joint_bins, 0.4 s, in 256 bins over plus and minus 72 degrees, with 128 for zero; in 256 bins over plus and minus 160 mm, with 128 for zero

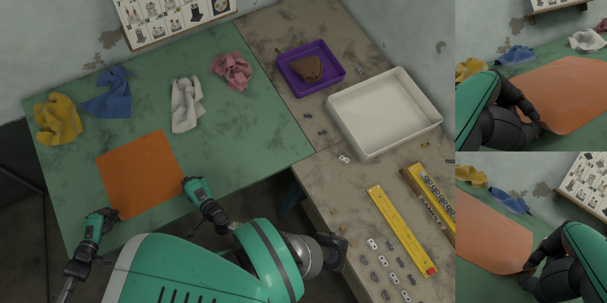R joints -13 42 -37 122 -53 -39 89, 400 -121 839, 57 17 -80, 81 4 58, 0, tips 15 38 124, 16 55 125, 6 44 69, -10 40 62, -22 40 56. L joints -9 54 -28 115 22 -5 44, 410 129 845, 29 -56 -77, -86 19 -47, 0, tips 11 -39 124, 17 -54 125, 6 -42 71, -10 -41 62, -22 -39 56. Torso joints 311. Base. Camera -5 -93 2042, 35 -17 -92, -45 -89 0

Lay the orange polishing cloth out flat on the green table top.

128 128 128 128 128 128 128 13 128 125 128 128 130 128 128 128 130 128 128 129 128 128 129 127 128 128 128 128 128 128 14 128 132 128 128 125 128 128 127 129 128 128 129 128 128 129 128 128 128 128
